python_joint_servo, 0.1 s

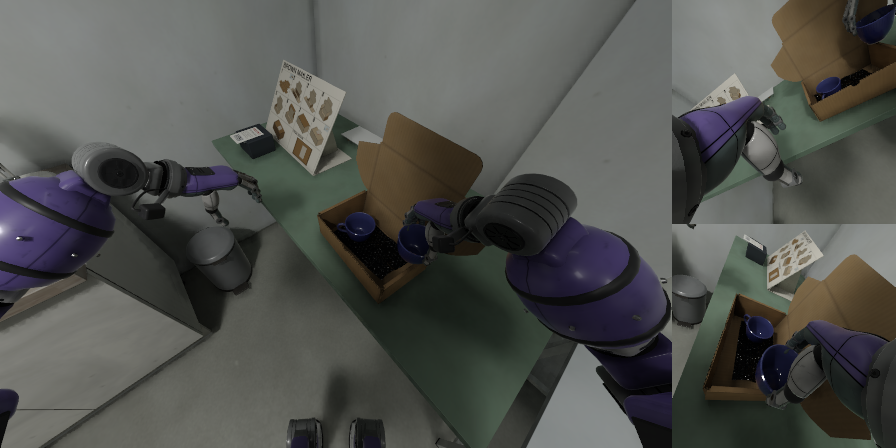R joints 36 42 -21 139 34 -95 35, 398 -170 989, -1 0 -100, 98 21 0, 71, tips 15 6 125, 20 91 126, 4 92 126, -13 89 122. L joints 45 57 -23 111 75 -61 -15, 486 218 996, 12 -12 -99, -70 70 -16, 73, tips 15 -3 124, 21 -91 125, 4 -91 125, -12 -91 122. Torso joints 484. Base. Head 0 51. Camera 134 0 1370, 63 0 -77, 0 -100 0
right.servo_j([0.624, 0.741, -0.360, 2.426, 0.602, -1.657, 0.607])
right.gripper.move(0.071)
right.move_thumb(0.015, 0.006, 0.125)
right.move_index(0.020, 0.091, 0.126)
right.move_middle(0.004, 0.092, 0.126)
right.move_ring(-0.013, 0.089, 0.122)
left.servo_j([0.786, 0.994, -0.406, 1.939, 1.314, -1.059, -0.262])
left.gripper.move(0.073)
left.move_thumb(0.015, -0.003, 0.124)
left.move_index(0.021, -0.091, 0.125)
left.move_middle(0.004, -0.091, 0.125)
left.move_ring(-0.012, -0.091, 0.122)
torso.move(0.484)
base.move(0.000, 0.000, 0.000)
head.move(0.000, 0.884)

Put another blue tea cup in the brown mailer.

right.servo_j([0.713, 0.628, -0.460, 2.388, 0.444, -1.784, 0.729])
right.gripper.move(0.057)
right.move_thumb(0.016, 0.029, 0.123)
right.move_index(0.020, 0.074, 0.126)
right.move_middle(0.004, 0.085, 0.125)
left.servo_j([0.784, 0.994, -0.406, 1.938, 1.315, -1.058, -0.263])
left.move_thumb(0.015, -0.002, 0.124)
